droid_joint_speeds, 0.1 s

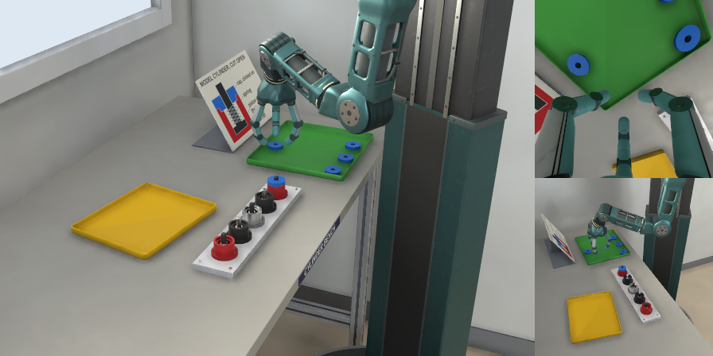R joints 86 0 110 -25 -80 -141, 56 -346 900, 0 1 -100, 61 79 1, 49, tips 0 -33 152, 28 16 152, -28 16 153. Torso joints 781. Base. Camera 1043 892 1576, -55 -71 -45, -79 61 1

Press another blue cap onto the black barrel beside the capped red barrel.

[0.47, 0.41, -0.70, 0.44, 0.51, -0.54, 0.67, 0.000, 0.000, 0.000, 0.000, 0.000, 0.000, 0.000, 0.000, 0.000, 0.000, 0.000, 0.000, 0.00]
